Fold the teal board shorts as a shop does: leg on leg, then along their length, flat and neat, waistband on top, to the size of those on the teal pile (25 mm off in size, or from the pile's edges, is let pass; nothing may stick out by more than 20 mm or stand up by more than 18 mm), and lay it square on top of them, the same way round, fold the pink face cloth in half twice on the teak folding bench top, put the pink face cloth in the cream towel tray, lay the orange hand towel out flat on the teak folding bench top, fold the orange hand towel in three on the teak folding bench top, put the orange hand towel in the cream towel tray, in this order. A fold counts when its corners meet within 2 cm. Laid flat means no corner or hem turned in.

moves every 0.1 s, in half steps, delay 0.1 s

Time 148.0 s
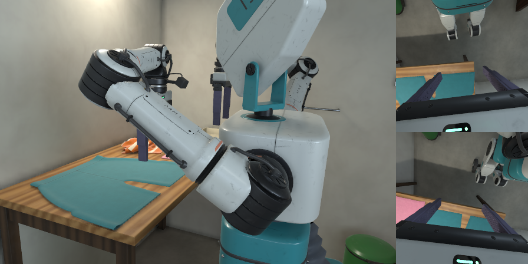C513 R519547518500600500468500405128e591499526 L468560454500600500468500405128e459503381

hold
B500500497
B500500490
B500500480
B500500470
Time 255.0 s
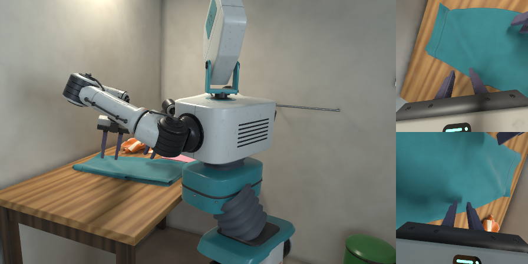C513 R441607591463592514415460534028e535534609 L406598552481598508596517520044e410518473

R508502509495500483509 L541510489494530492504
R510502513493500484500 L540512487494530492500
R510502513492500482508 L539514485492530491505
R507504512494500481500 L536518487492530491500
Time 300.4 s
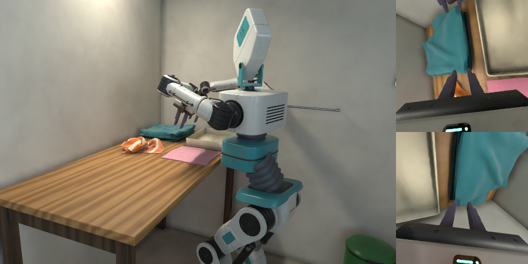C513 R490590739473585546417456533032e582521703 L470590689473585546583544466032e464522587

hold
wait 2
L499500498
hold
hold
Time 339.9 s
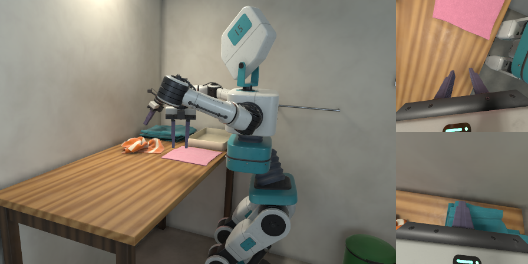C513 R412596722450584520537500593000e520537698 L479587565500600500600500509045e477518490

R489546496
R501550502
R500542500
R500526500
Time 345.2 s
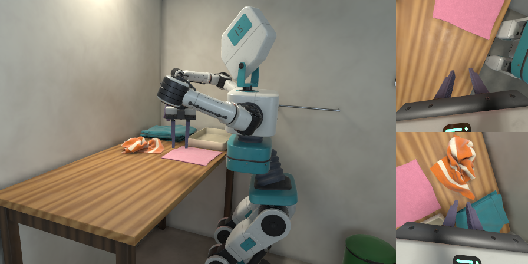C513 R454578676479598506440482578025e536522704 L479587565500600500600500509045e477518490

R533504451500472491500
R533504451501470493503
R532506449501470493500
R534506448500470491500
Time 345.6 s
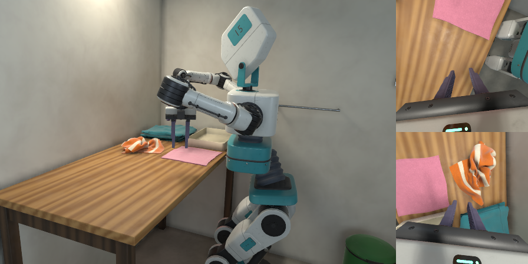C513 R461579665484599503423485562033e535522704 L479587565500600500600500509045e477518490

R533506446500470491500e490490491
R533508446501470493505
R532510444501472493500
R532510444500472491500
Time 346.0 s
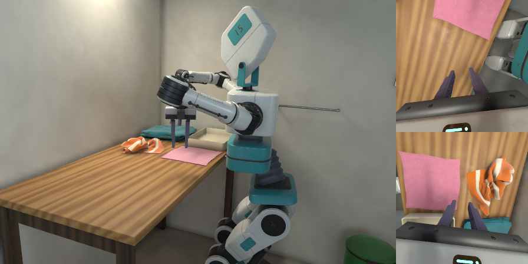C513 R469581653489599501410490543038e533520702 L479587565500600500600500509045e477518490

R534512442500470491500
R534514442499470494505
R532516443499472494500
R530516443500472491500
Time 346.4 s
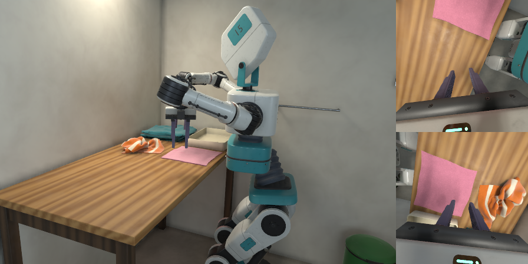C513 R476583640494600500402494521043e528520699 L479587565500600500600500509045e477518490

R527514451501476493500
R523512462500480496500e481494482
R515510474498486496500e488496488
R508506483499492498503
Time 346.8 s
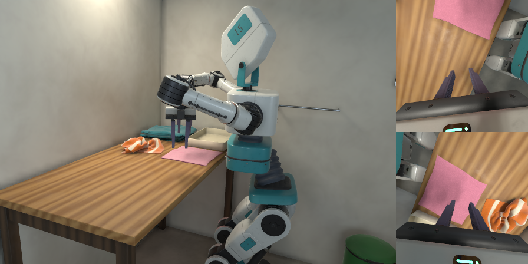C513 R482586630499600500400499504043e522519694 L479587565500600500600500509045e477518490

R505504491
hold
hold
hold
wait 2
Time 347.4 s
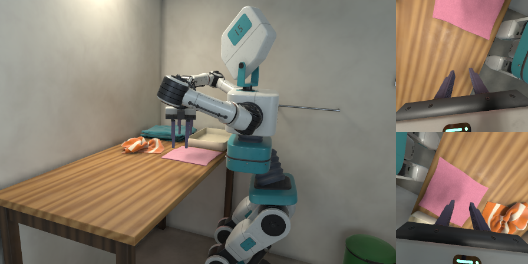C513 R482587628499600500400499502046e521519693 L479587565500600500600500509045e477518490

B500500496
B500500484
B500500468
B500500453
R501500502 L501500502 B500500442
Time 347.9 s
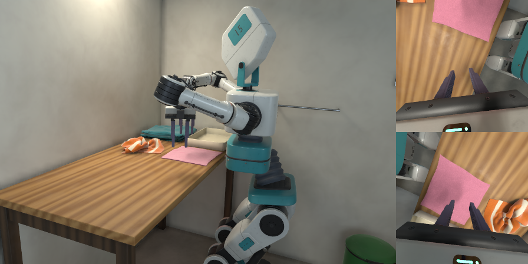C513 R485587633500600500400500507046e527519695 L479587570500600500600500504045e473518495

R501500502 L501500502 B500500436
B500500435
B500500439
B500500447
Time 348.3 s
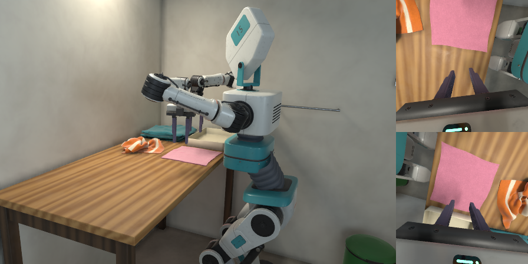C513 R497587648499600500403499526046e551519701 L479587587500600500599500485045e459518515

B500500459
B500500474
hold
R497500499 L499500498
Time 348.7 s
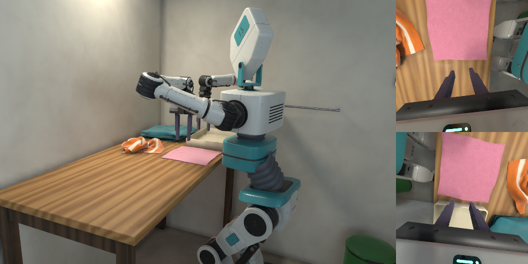C513 R507587657499600500407499538046e567519702 L482587599500600500596500472045e452518530

hold
hold
hold
R474500520502500504495
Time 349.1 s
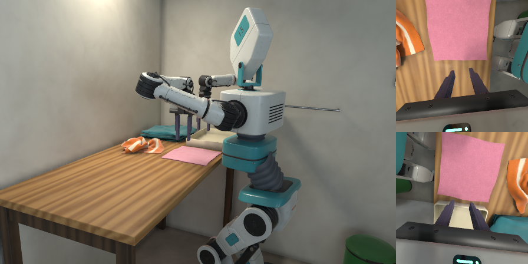C513 R507587656499600500407499538046e567519702 L481587599500600500596500472045e452518530

R449502538502500505490
R441504545502500505500
R441504545503500507492
R441502545504500509500
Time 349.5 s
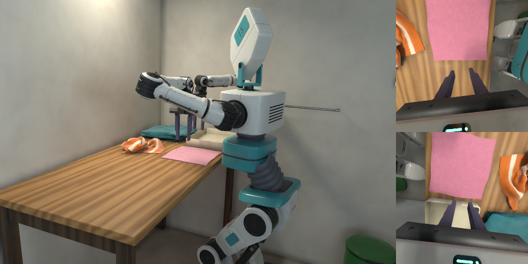C513 R500588662497600501408497538036e564521702 L481587599500600500596500472045e452518530

R440502543503500507496
R440502543503500507500e481500491
R441502545504500509496
R441500545504500509500
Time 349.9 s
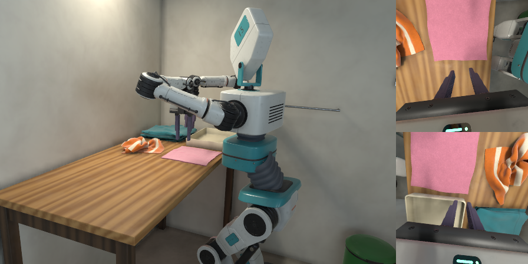C513 R485588673492600503408491538028e560522700 L481587599500600500596500472045e452518530

R441502545503500507495
R440502543503498507500
R440502543504498509494
R441510545505500511500
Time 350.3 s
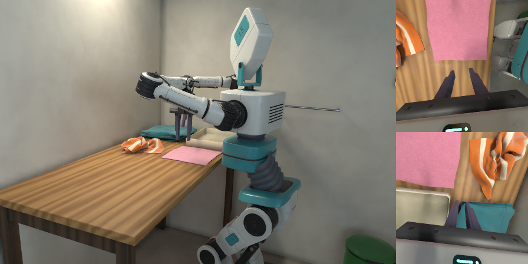C513 R472589683486599505408485537019e554524698 L481587599500600500596500472045e452518530

R439518546506500513495
R439522546506500513500
R439522546506500513493
R439522546506500513500
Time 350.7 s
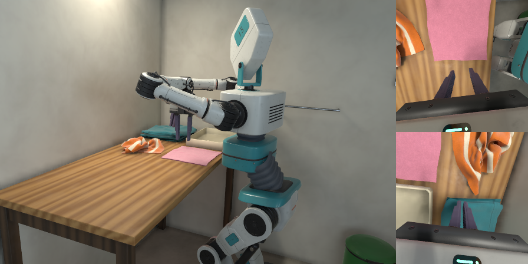C513 R459592694478597508410477536007e548528695 L481587599500600500596500472045e452518530

R443526544505502511500
R466542526503502507500
R488556507
R498550501
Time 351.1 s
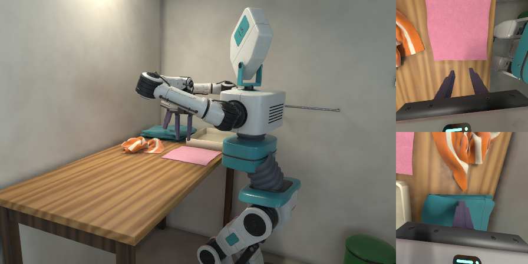C513 R448599702472595511412470536000e542534692 L481587599500600500596500472045e452518530

R500534500
R500522500
R500512500
hold
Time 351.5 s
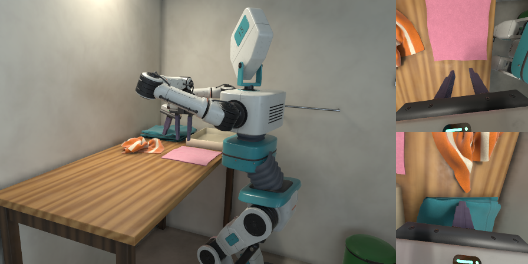C513 R447607702471595512412469536000e542538692 L481587599500600500596500472045e452518530

R500510500
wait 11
R499504498
R499484498
R500464504
R500460530502498505500
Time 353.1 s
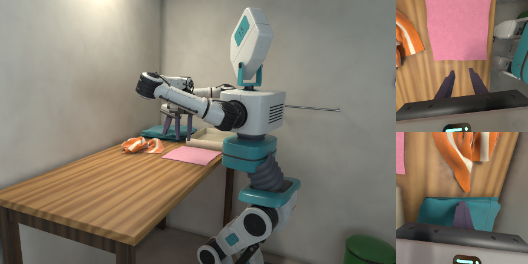C513 R447606702472595512412469536000e542537692 L481587599500600500596500472045e452518530

R498472560506500513500
R497482573505500515500
R497484573505500515500
R497482573506500515500
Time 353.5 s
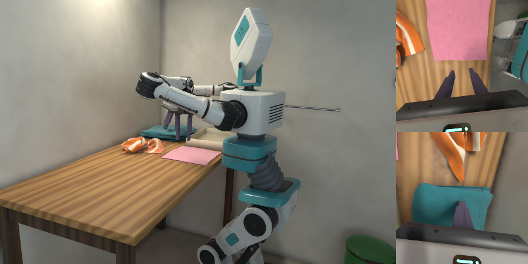C513 R447599713464592514414462535000e546536695 L481587599500600500596500472045e452518530

R497488569506500513500
R499520542503500507500
R499550513
R498550501e500512500
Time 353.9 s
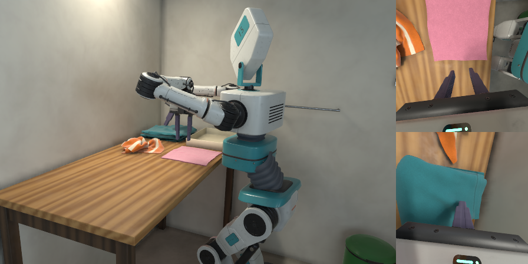C513 R447599727457588517418453533000e549538698 L481587599500600500596500472045e452518530

R500534500e500508500
R499518498
R500514500
R502514499
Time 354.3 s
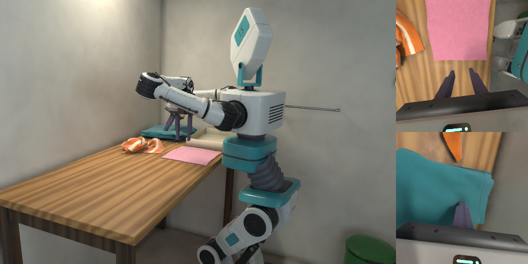C513 R447606727456588518418453533000e549541698 L481587599500600500596500472045e452518530

hold
hold
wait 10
R500508500
R500488500
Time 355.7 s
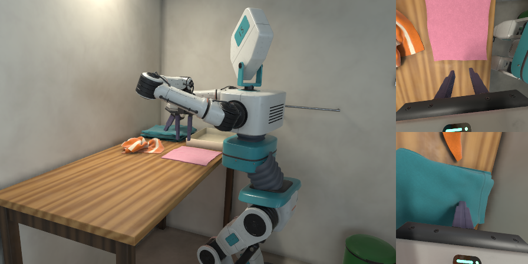C513 R447606727456588518418452533000e549541698 L482587599500600500596500472045e452518530

R501466497
R504454483498500496500
R506454469497500493500
R506458463496500491500
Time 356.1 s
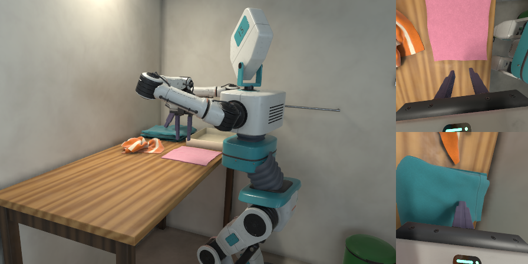C513 R447599724458589517417455533000e549538698 L481587599500600500596500472045e452518530

R506462465497500493500
R504476479498500495500
hold
hold
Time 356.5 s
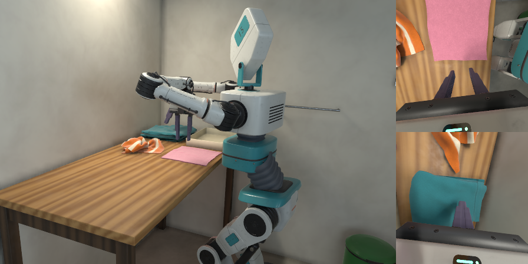C513 R448592719462591515415459534000e548533696 L481587599500600500596500472045e452518530

hold
R514510511
R525518522
R528522529
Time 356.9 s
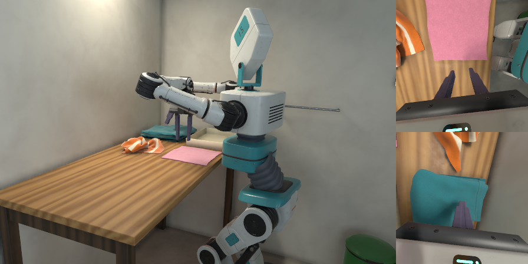C513 R449593719462591515415460534000e549533697 L481587599500600500596500472045e452518530

R526524526501500502500
R515538515
R504550505
R500546500
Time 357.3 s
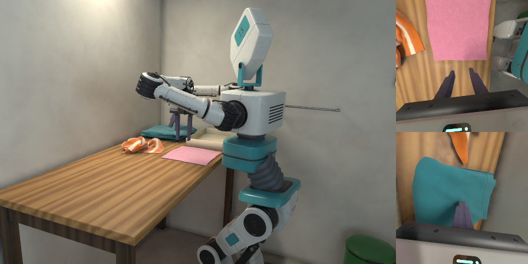C513 R454601725462591515416459534000e554536701 L482587599500600500596500472045e452518530

R500534500
R501520502
R503514501
R503514501
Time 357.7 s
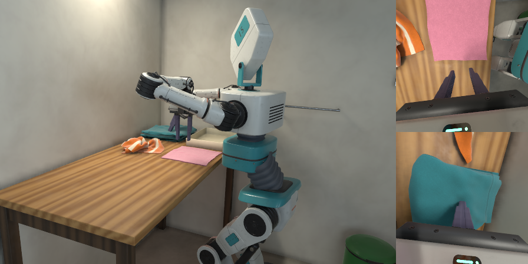C513 R454606724461591516416458534000e554540701 L482587599500600500596500472045e452518530

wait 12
R501510502
R501490502
R502464499
R507446486
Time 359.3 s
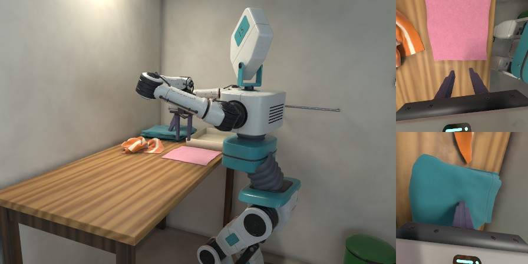C513 R454605725462591515416459534000e554539701 L481587599500600500596500472045e452518530

R510440474
R507464482
R501490493
R499500498499500498500
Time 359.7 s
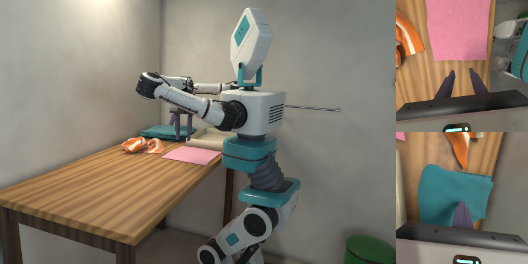C513 R456595721461591516416458534000e556534702 L481587599500600500596500472045e452518530

hold
R500500500
hold
L498500501 B499500500
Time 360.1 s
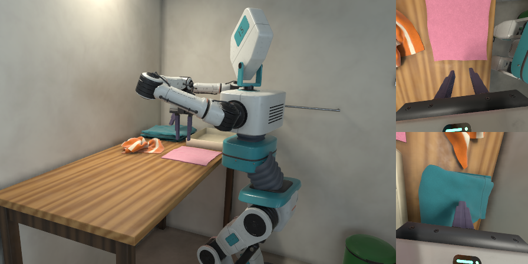C513 R456595721462591515415459534000e556534701 L481587599500600500596500472045e452518530

L495500504 B497500500
L490500507 B495500500
L488500507 B493500500
L484500509 B491500500
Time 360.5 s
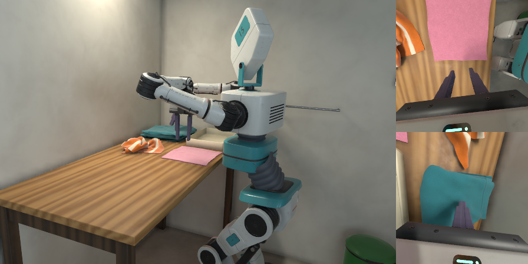C513 R457595720462591515415459534000e557534701 L481587599500600500596500472045e452518529

L483500512 B489500500
L480500515 B488500500
L479500516 B486500500
L476500515 B485500501
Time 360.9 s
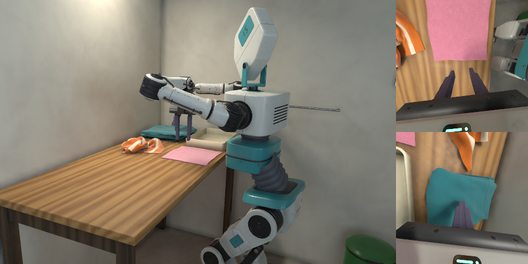C513 R461595718462591515415459534000e561534698 L481587599500600500596500472045e456519528

L474500516 B485500501
L473502518 B485500500
L473502518 B485500500
L475500517 B485500500
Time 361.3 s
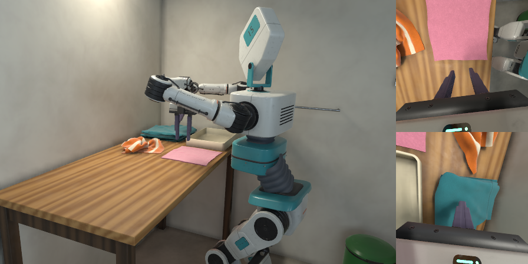C513 R465595714462591515415459534000e566534694 L481587599500600500596500472045e461520526

L477500517 B485500500
L479500516 B486500500
L480500513 B488500500
L480500513 B489500500
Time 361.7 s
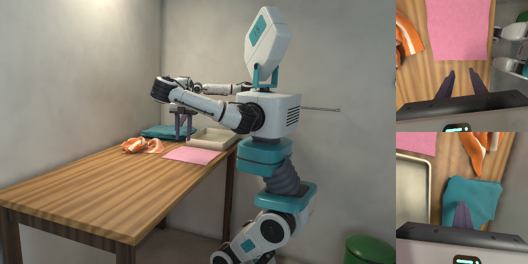C513 R471595710462591515415459534000e572534691 L481587599500600500596500472045e466521525

L483500512 B490500500
L488500507e502492505 B492500500
L490500507e502494504 B494500500
L492500506 B496500500
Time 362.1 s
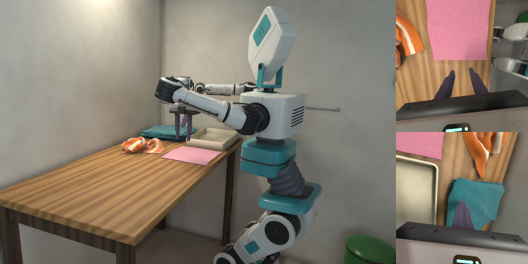C513 R475595707462591515415459534000e575534688 L481587598500600500596500472045e470521524

hold
hold
hold
R504500494499500498500
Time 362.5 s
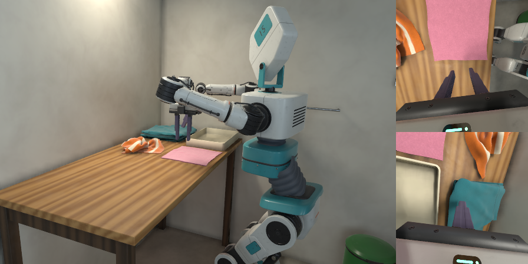C513 R476595707462591515415459534000e576534688 L481587599500600500596500472045e471521524

R507500486498500496510 L500500500
R513500475498500495508 L500502500500502500500
R518502462496500491513 L499504503500504500500
R523502453495500489500 L502506504500504500500
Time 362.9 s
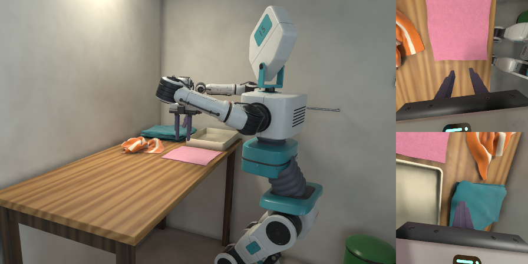C513 R478595704465592514414462534000e576533688 L481587599500600500596500471045e471521524

R528502444494500487520 L502508504500504500500
R533502440494500485500 L501512506500506500500
R534502437493500484515 L501514508500506500500
R533502440493500484500 L501516508500504500500
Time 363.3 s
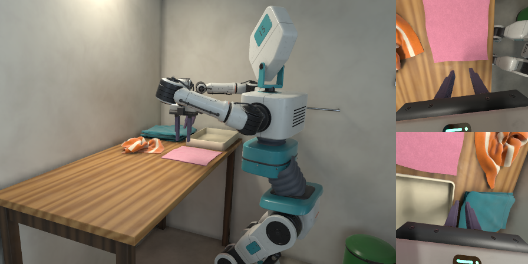C513 R483595693472595511412470536020e577531687 L481589599500600500595500468045e471522525

R533502440493500484507 L501518508500504500497
R535500439493500484500 L504518509500506500500
R535500441494500485504 L504518509500506500500
R537504440494500485500 L503520512
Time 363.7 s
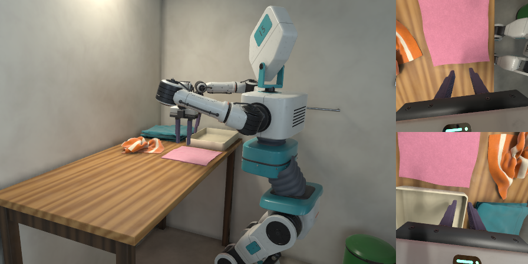C513 R491596678485599506408484537033e575529686 L482593602500600500593500464045e470524527

R538510438494500487503 L505524515
R540518437495500489500e499494498 L506528519
R538526442495500489500 L506532519
R527534458496500491500 L504536514
